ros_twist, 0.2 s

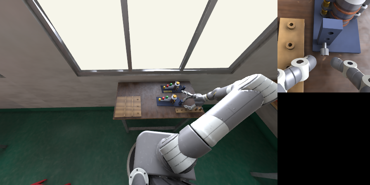R 512 -247 790, 9 60 -80, 99 3 14, 24, tips 0 -25 176, 30 125 157, 0 22 177, -30 125 157. Base. Camera 13 164 1597, 59 6 -81, 10 -100 0

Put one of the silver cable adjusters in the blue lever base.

twist: {linear: {x: 0.000, y: 0.000, z: 0.000}, angular: {x: 0.00, y: 0.00, z: 0.00}}
gripper: {position: 0.019}
thumb: {thumb_x: 0.000, thumb_y: -0.002, thumb_z: -0.001}
index: {index_x: 0.000, index_y: 0.004, index_z: -0.004}
middle: {middle_x: 0.000, middle_y: 0.011, middle_z: -0.001}
ring: {ring_x: 0.000, ring_y: 0.005, ring_z: -0.010}
cmd_vel: {linear: {x: 0.000, y: 0.000}, angular: {z: 0.00}}
